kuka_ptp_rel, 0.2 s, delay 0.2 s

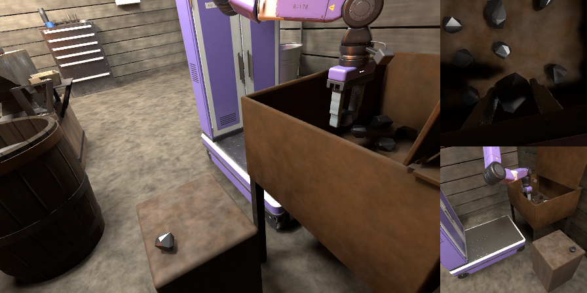R joints 116 54 -141 127 31 -81 -147, 488 -109 112, 0 0 -100, 1 -100 0, 58. Torso joints 315. Camera 852 -635 406, -79 32 -51, 45 88 -13

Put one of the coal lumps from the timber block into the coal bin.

PTP_REL {A1 -0.42, A2 -1.76, A3 -1.20, A4 -4.98, A5 -1.12, A6 3.42, A7 -0.77}
GRIP(48.7)
